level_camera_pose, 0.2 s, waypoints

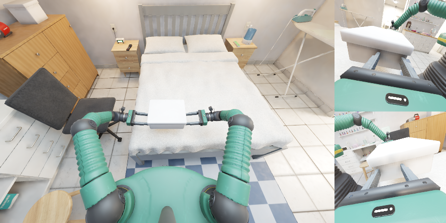R 140 711 435, -98 18 0, 0 0 100, 69. L -144 711 434, 98 18 0, 0 0 -100, 68. Base. Head 0 54. Camera 1476, 0 82 58, 100 0 0
R535678359402518500500500600069 L464678358598518500500500400068 B500500500 E500500

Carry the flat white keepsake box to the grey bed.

R532683358402518498498500600069 L466683358598517499499500400068
